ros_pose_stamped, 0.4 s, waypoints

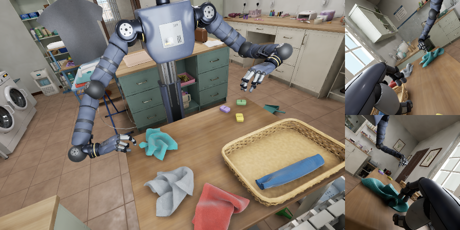R 426 -384 43, 6 70 -71, 6 71 70, 34, tips 15 22 124, 24 71 125, 6 71 125, -10 40 66, -22 39 60. L 488 203 184, 9 -49 -87, -15 85 -50, 40, tips 15 -19 124, 23 -74 125, 7 -75 125, -10 -40 66, -21 -39 60. Base. Camera 1017 -300 584, -78 19 -59, 34 93 -15
right_pose: {position: {x: 0.4256, y: -0.3840, z: 0.0425}, orientation: {x: 0.039, y: 0.924, z: 0.380, w: 0.018}}
right_gripper: {position: 0.0340}
right_thumb: {thumb_x: 0.0153, thumb_y: 0.0220, thumb_z: 0.1245}
right_index: {index_x: 0.0236, index_y: 0.0711, index_z: 0.1252}
right_middle: {middle_x: 0.0062, middle_y: 0.0710, middle_z: 0.1252}
right_ring: {ring_x: -0.0099, ring_y: 0.0404, ring_z: 0.0661}
right_little: {little_x: -0.0216, little_y: 0.0391, little_z: 0.0598}
left_pose: {position: {x: 0.4879, y: 0.2031, z: 0.1842}, orientation: {x: -0.084, y: 0.962, z: -0.258, w: 0.025}}
left_gripper: {position: 0.0404}
left_thumb: {thumb_x: 0.0150, thumb_y: -0.0188, thumb_z: 0.1238}
left_index: {index_x: 0.0235, index_y: -0.0738, index_z: 0.1250}
left_middle: {middle_x: 0.0065, middle_y: -0.0745, middle_z: 0.1251}
left_ring: {ring_x: -0.0103, ring_y: -0.0403, ring_z: 0.0663}
left_little: {little_x: -0.0212, little_y: -0.0390, little_z: 0.0600}
base: {forward: 0.0000, left: 0.0000, turn_left: 0.000}

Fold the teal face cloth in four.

right_pose: {position: {x: 0.4234, y: -0.3583, z: 0.0340}, orientation: {x: 0.040, y: 0.924, z: 0.380, w: 0.018}}
right_gripper: {position: 0.0244}
right_thumb: {thumb_x: 0.0153, thumb_y: 0.0275, thumb_z: 0.1245}
right_index: {index_x: 0.0236, index_y: 0.0671, index_z: 0.1252}
right_middle: {middle_x: 0.0062, middle_y: 0.0668, middle_z: 0.1252}
right_ring: {ring_x: -0.0099, ring_y: 0.0404, ring_z: 0.0667}
right_little: {little_x: -0.0206, little_y: 0.0391, little_z: 0.0598}
left_pose: {position: {x: 0.4884, y: 0.2029, z: 0.1838}, orientation: {x: -0.084, y: 0.962, z: -0.258, w: 0.024}}
left_thumb: {thumb_x: 0.0151, thumb_y: -0.0188, thumb_z: 0.1238}
left_middle: {middle_x: 0.0066, middle_y: -0.0749, middle_z: 0.1251}
left_ring: {ring_x: -0.0103, ring_y: -0.0403, ring_z: 0.0655}
left_little: {little_x: -0.0216, little_y: -0.0387, little_z: 0.0593}
